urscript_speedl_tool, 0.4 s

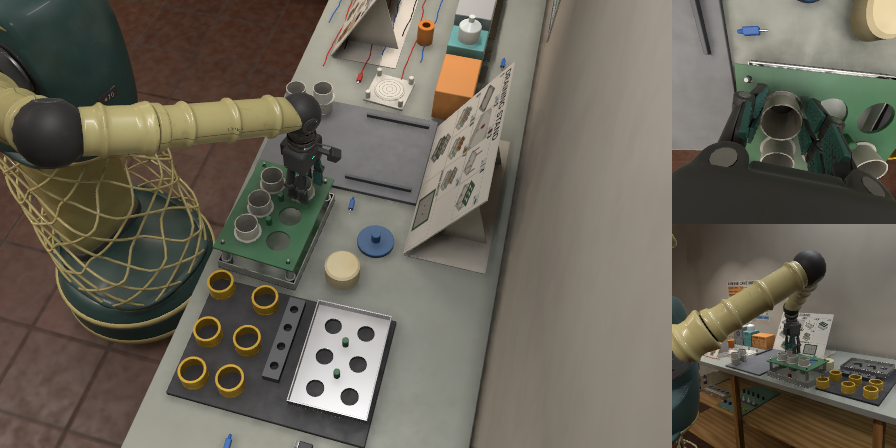R -79 1235 985, 0 100 0, -51 0 -86, 50. Camera 1354, -1 82 58, 100 1 0

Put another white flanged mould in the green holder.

speedl(in_tool([-0.001, -0.002, 0.000, 0.00, 0.00, 0.00]), a=5)
rq_move(107)
